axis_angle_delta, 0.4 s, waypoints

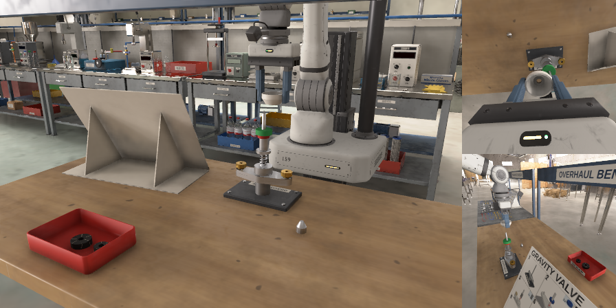R 471 44 270, 0 0 -100, 1 -100 0, 53. Base. Camera 1275 421 420, -81 -50 -31, -52 85 -1

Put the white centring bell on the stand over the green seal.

position: -1.3 -2.9 -0.7; rotation: -0.94 -0.33 -0.10 0.1; gripper: 5.0
base: 0.0 0.0 0.0
